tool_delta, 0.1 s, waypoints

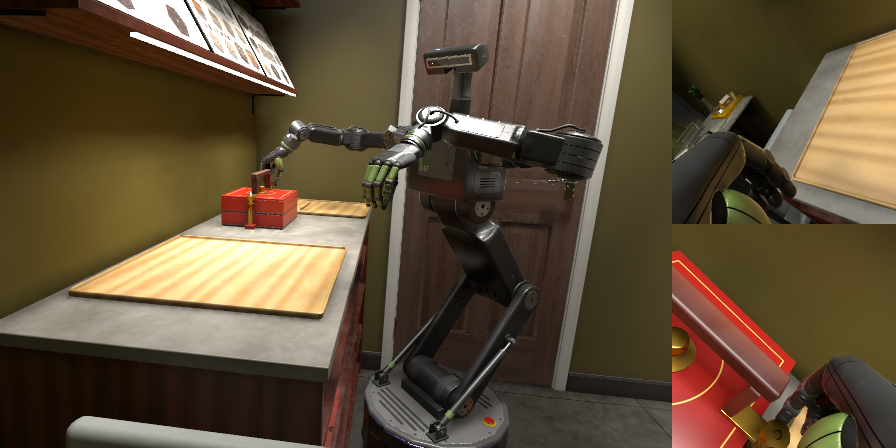R -240 205 1631, 0 100 0, -100 0 -3, 10, tips 16 30 124, 16 65 125, 7 45 69, -10 41 63, -21 41 56. L 96 147 903, -16 98 -14, 74 21 64, 24, tips 15 -27 124, 21 -66 125, 4 -67 126, -12 -66 122, -27 -69 109. Base. Camera 1196, 1 22 98, 100 -4 0

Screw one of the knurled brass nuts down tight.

R501500499500500500505t501495500i499505500m500500499r500500500l500500499 L500500500500500499501t500500500i500500500m500500500r500500500l500500500 B500500500
